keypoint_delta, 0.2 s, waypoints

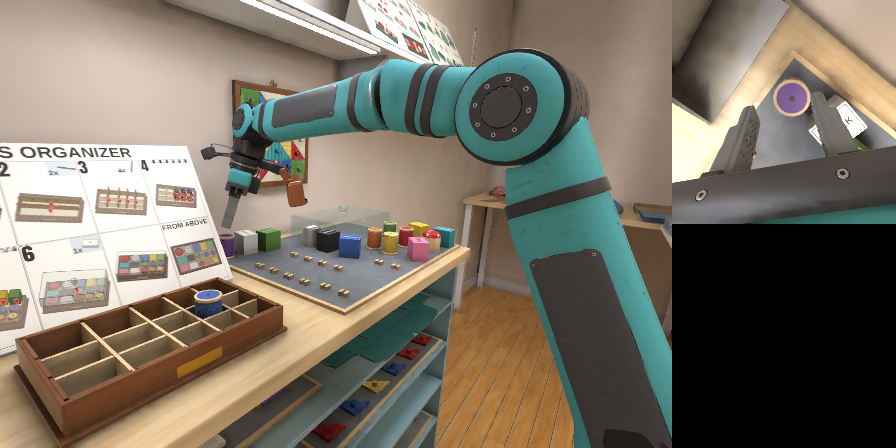R -242 185 802, -28 96 -6, -21 0 98, 48. Camera 1136, 1 22 97, 100 -4 0

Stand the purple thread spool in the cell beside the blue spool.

R494514505495498500495498500
